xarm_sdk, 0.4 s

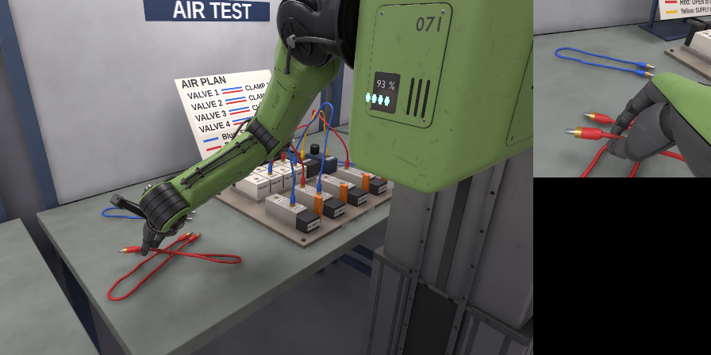R 254 -493 895, 31 -31 -90, -70 -71 1, 0, tips 19 37 125, 22 56 126, 6 33 91, -18 144 97. Base. Camera 452 212 1361, -55 -74 -39, -80 60 0
arm.set_servo_cartesian([253.9, -493.0, 895.3, 179.7, -26.2, -44.4])
arm.set_gripper_position(0)
arm.move_thumb(19.2, 37.4, 124.9)
arm.move_index(21.6, 55.8, 126.2)
arm.move_middle(5.5, 33.3, 91.4)
arm.move_ring(-17.9, 144.4, 97.5)
base.move(0.0, 0.0, 0.0)

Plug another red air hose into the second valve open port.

arm.set_servo_cartesian([253.2, -492.3, 900.5, 183.2, -30.1, -46.5])
arm.move_thumb(19.8, 40.3, 124.2)
arm.move_index(21.4, 54.4, 125.8)
arm.move_middle(5.6, 33.2, 91.3)
arm.move_ring(-18.0, 144.4, 97.4)
